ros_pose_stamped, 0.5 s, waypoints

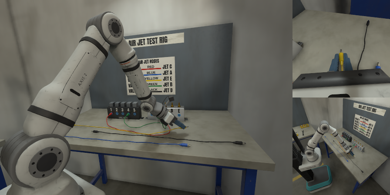R 638 -164 50, 50 -60 -63, -77 -64 0, 13. Base. Camera -58 -398 370, 82 53 -21, 53 -85 -6
pose: {position: {x: 0.6383, y: -0.1641, z: 0.0503}, orientation: {x: 0.818, y: -0.380, z: 0.390, w: 0.184}}
gripper: {position: 0.0127}
base: {forward: 0.0000, left: 0.0000, turn_left: 0.000}

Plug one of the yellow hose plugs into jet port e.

pose: {position: {x: 0.6933, y: -0.1355, z: 0.0756}, orientation: {x: 0.878, y: -0.123, z: 0.458, w: 0.064}}
gripper: {position: 0.0004}
